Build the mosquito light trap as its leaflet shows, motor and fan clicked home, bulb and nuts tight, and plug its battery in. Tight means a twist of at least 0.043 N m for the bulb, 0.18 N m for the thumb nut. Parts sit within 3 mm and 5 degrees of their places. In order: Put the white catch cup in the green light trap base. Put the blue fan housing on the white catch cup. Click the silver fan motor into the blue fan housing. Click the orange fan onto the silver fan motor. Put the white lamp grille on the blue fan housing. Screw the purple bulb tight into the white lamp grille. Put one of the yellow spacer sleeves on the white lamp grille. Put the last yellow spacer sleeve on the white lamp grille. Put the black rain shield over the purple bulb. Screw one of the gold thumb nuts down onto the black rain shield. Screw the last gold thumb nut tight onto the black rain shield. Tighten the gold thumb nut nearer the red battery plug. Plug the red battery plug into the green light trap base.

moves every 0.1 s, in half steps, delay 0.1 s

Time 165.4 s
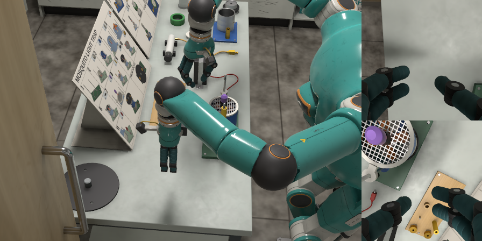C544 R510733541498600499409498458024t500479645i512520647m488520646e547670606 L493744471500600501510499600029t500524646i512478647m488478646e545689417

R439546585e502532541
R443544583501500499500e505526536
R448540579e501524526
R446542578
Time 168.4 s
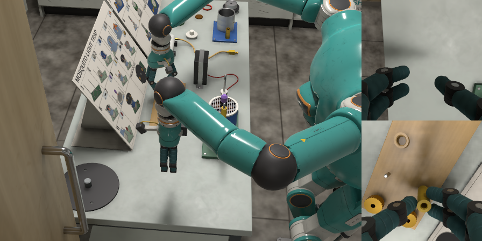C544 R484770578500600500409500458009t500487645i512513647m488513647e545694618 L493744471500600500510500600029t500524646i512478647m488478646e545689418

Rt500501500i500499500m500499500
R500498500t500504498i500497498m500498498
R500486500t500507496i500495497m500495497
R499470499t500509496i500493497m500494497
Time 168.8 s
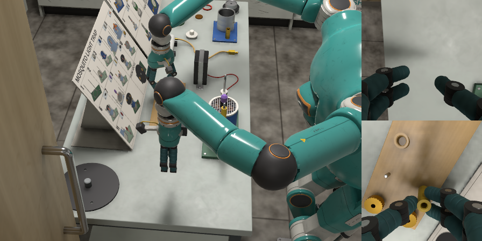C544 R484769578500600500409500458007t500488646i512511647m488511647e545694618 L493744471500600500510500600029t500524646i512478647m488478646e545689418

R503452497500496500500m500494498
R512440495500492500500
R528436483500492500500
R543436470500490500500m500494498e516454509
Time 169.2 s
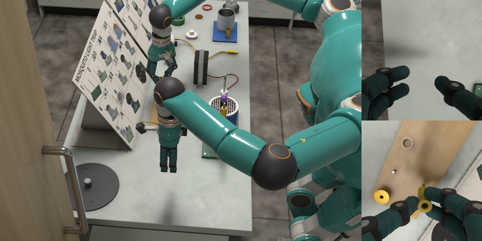C544 R485762577500600500410500456005t500489645i512511646m488511646e546689619 L493744471500600501510500600029t500524646i512478647m488478646e545689418

R547442469500480500500
R547446469500472500500
R554446465499468499500
R567442458500466497500
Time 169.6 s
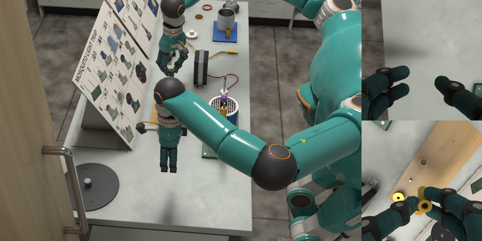C544 R495747570499600500418499443005t500489645i512511646m488511646e549681622 L493744471500600501510499600029t500524646i512478647m488478646e545689417

R572440454501470499500
R569440451500472500500
R565440450499472499500e511462488
R562438452500472497500
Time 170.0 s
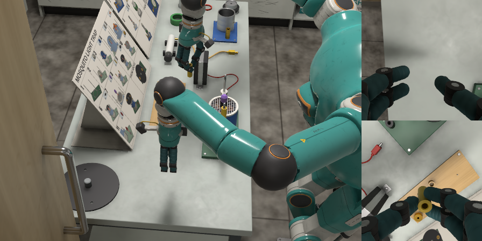C544 R510735561499600500433500426005t500489645i512511646m488511646e552674622 L493744471500600501510499600029t500524646i512478647m488478646e545689417

R559440452501470499500
R555448456500468500500
R550456460499470499500
R546464464500474497500
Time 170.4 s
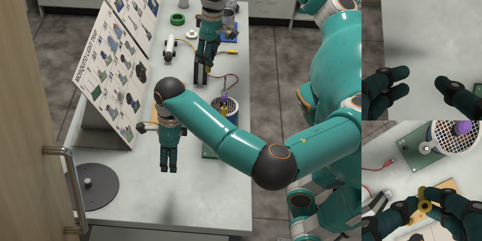C544 R523722551499600500451500413004t500489645i512511646m488511646e554667618 L493744471500600501510500600029t500524646i512478647m488478646e545689418

R544476468501482499500
R541486471500490500500e504482486
R525496483e503488492
R507504493499498499500e501496499
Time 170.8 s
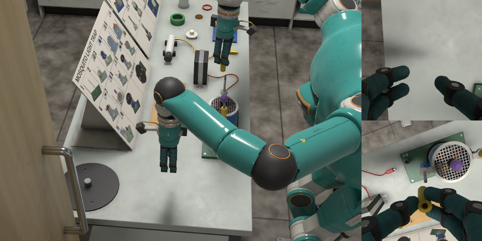C544 R532716544499600501464500407004t500489645i512511646m488511646e554663615 L493744471500600500510500600029t500524646i512478647m488478646e545689418

R500508497e497504500
R499506499
hold
R500502500
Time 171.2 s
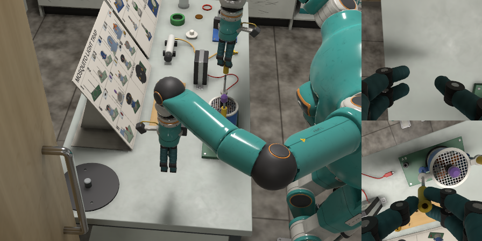C544 R533717543500600500465500406004t500489645i512511646m488511646e554663614 L493744471500600500510500600029t500524646i512478647m488478646e545689418

hold
hold
R501504501496500501500
R501508501493500501500
R503510503493500501500
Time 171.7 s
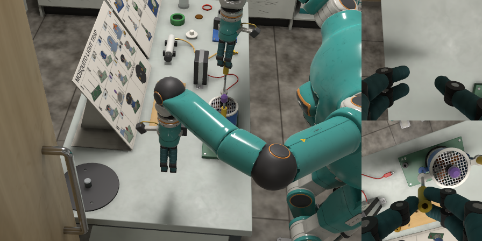C544 R533718543500600499465499406004t500489645i512511646m488511646e554663615 L493744471500600501510499600029t500524646i512478647m488478646e545689418

R501508501
R500508500
R499510499
hold
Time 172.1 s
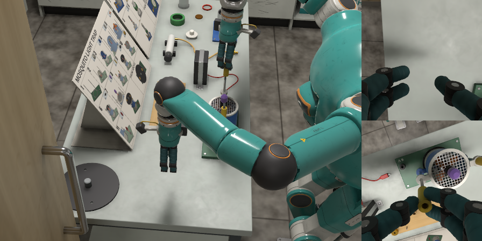C544 R534720543499600496465496406004t500489645i512511646m488511646e554665617 L493744471500600501510500600029t500524646i512478647m488478646e545689418

hold
hold
R501512499
R501526499
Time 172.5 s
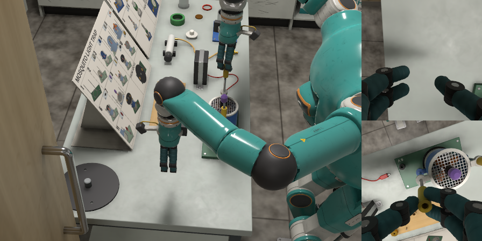C544 R533721543499600496465496406004t500489645i512511646m488511646e554665617 L493744471500600500510500600029t500524646i512478647m488478646e545689418

R500540500
R499544501
R499542501
R497536503e496510501
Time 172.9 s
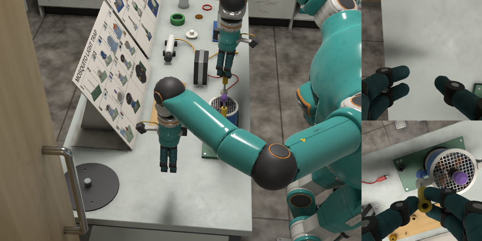C544 R533728543499600496465496406004t500489645i512511646m488511646e552669618 L493744471500600500510500600029t500524646i512478647m488478646e545689418

R499530501
R500522500
R500512500
hold
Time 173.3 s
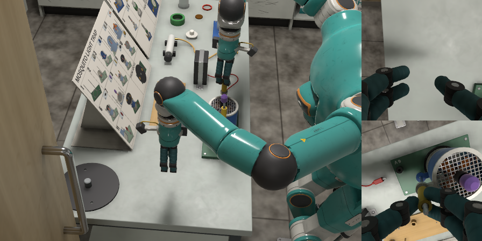C544 R533735543499600496465496406004t500489645i512511646m488511646e551671618 L493744471500600501510500600029t500524646i512478647m488478646e545689417

hold
R499500499t500505498i500495498m500495498 L484508485500490500500
R499500499500498500500t500502499i500498499m500498499 L466514468500480500500
Rt500499500i500501500m500501500 L450522448500472500500
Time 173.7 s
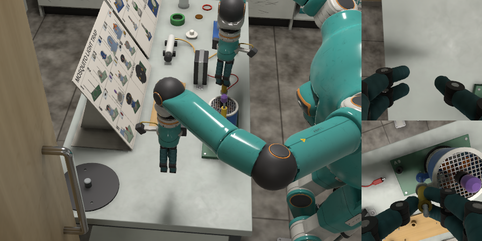C544 R533735543499600496465496406004t500489645i512511646m488511646e551671618 L492745470500600500507500600029t500524646i512478647m488478646e545689418

R500496500t500498500i500502500m500502500 L440524436500466500500
R500476500500502500500t500497500i500504500m500504500 L436524429500462500500
R497452503500504500500t500496500i500505500m500505500 L436522429500462500500
R492428510501510499500t500493500i500507500m500507500 L440520433499466501500
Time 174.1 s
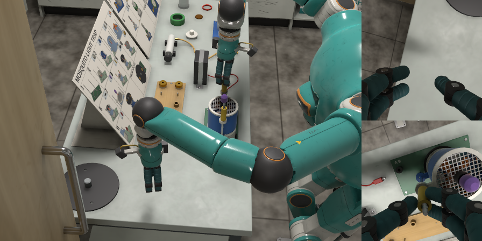C544 R533733543499600496466496406009t500487645i512513647m488513646e552670618 L480750457500600501483499598029t500524646i512478647m488478646e543692419

R485420519501518499500m500505500e521466503 L445520442499470501500
R472444541503524500500e525476518 L457516455499474501500
R461480564503528500500e524496535 L470512470499480501500
R456506574501530499500 L484504485
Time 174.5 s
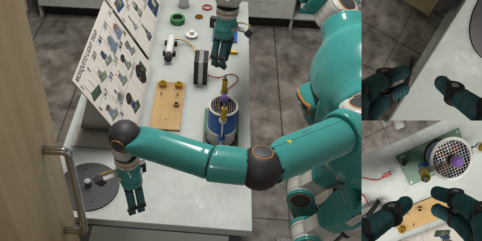C544 R530719547499600497455497411022t500480645i512519647m488519646e556665619 L468754444500600501460499592029t500524646i512478647m488478646e539696423

R454522574501532499500
R454538571503532500500
R452546573503528500500 L500500500
R454548574503526500500
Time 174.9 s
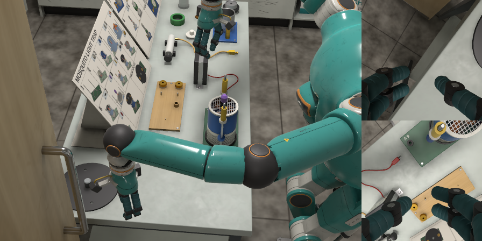C544 R520723563499600498435498424023t500480645i512520647m488519646e559669628 L466754443500600500457500590029t500524646i512478647m488478646e539697425

R452544573501526499500e510520526
R455542570500524500500
R460536563501520501500
R469530552503516500500
